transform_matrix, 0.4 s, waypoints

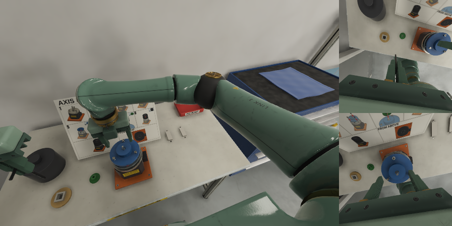R 422 69 218, 0 0 -100, -1 -100 0, 70. L 345 268 311, 1 0 -100, 0 -100 0, 4. Base. Camera 119 -25 630, 66 -21 -72, -31 -95 0
right matrix: 1.000 -0.010 0.004 0.422 -0.010 -1.000 -0.004 0.069 0.004 0.004 -1.000 0.218; gripper: 0.070
left matrix: 1.000 -0.001 0.006 0.345 -0.001 -1.000 0.000 0.268 0.006 0.000 -1.000 0.311; gripper: 0.004
base: 0.000 0.000 0.000

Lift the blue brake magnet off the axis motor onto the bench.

right matrix: 1.000 -0.001 0.004 0.415 -0.001 -1.000 -0.005 0.064 0.004 0.005 -1.000 0.167
left matrix: 1.000 -0.003 0.007 0.345 -0.003 -1.000 -0.001 0.268 0.007 0.001 -1.000 0.311; gripper: 0.000
